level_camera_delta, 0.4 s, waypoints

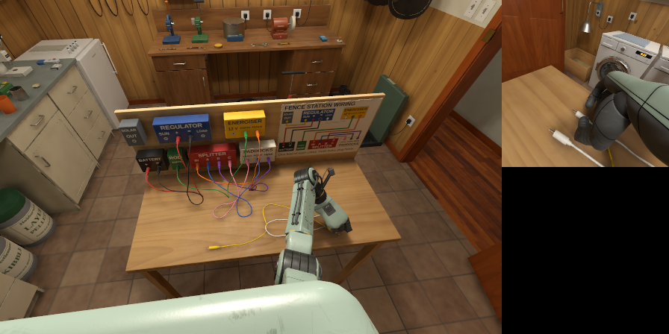R 352 820 443, 36 91 18, 46 -1 -89, 11, tips 22 35 129, 23 78 130, 8 52 89, -13 49 80. Base. Head 83 48. Camera 847, 0 74 67, 100 0 0

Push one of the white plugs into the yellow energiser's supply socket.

R501521496495501501501t500500500i500500500m500500500r500500499 B500500500
